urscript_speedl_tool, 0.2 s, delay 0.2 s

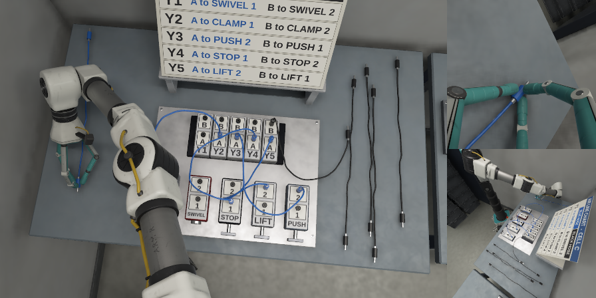R -409 1069 176, -6 73 -68, -89 -34 -29, 9, tips 0 -11 198, 8 5 198, -10 7 199. Base. Camera 1083, -1 97 24, 100 1 0

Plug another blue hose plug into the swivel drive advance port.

speedl(in_tool([0.021, 0.012, -0.027, 0.00, 0.00, 0.00]), a=5)
rq_move(255)
set_thumb([0.000, 0.000, 0.000])
set_index([0.000, 0.000, 0.000])
set_middle([0.000, 0.000, 0.000])
set_base([0.000, 0.000, 0.00])
